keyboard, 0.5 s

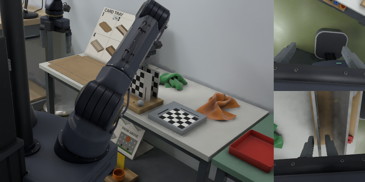R 59 537 1328, 0 100 0, -71 0 -70, 26. L -299 429 1257, 0 100 0, 90 0 -44, 110. Camera 660, 3 43 90, 100 -7 0

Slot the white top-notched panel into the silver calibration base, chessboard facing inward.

R> f1 x26
